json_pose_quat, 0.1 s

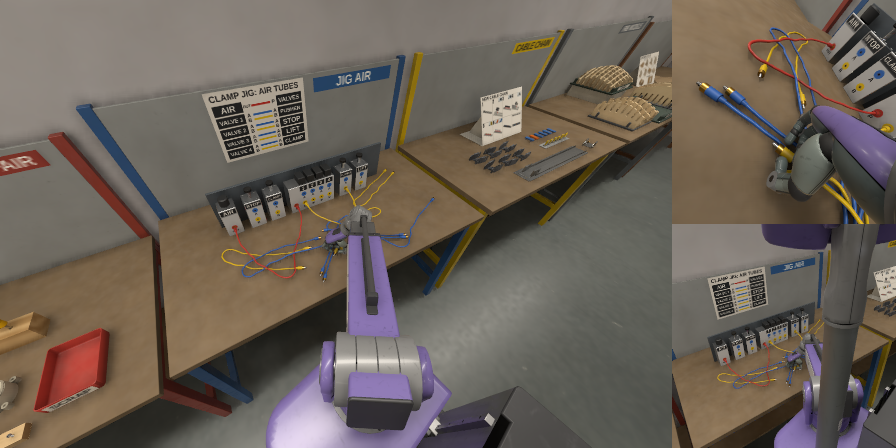R 478 -283 2, -14 -1 -99, 80 58 -12, 8, tips 18 29 103, 18 66 106, 7 36 86, -9 31 78, -19 32 70. Base. Camera 15 118 838, 51 -45 -73, -66 -75 0
{"arm": {"position": [0.478, -0.283, 0.002], "rotation": [0.059, -0.455, -0.888, 0.038], "gripper": 0.008, "thumb": [0.018, 0.029, 0.103], "index": [0.018, 0.066, 0.106], "middle": [0.007, 0.036, 0.086], "ring": [-0.009, 0.031, 0.078], "little": [-0.019, 0.032, 0.070]}, "base": [0.000, 0.000, 0.000]}

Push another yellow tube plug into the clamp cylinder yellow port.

{"arm": {"position": [0.479, -0.284, 0.001], "rotation": [0.059, -0.455, -0.888, 0.039], "gripper": 0.007, "thumb": [0.017, 0.030, 0.104], "index": [0.017, 0.067, 0.106], "little": [-0.017, 0.032, 0.070]}}
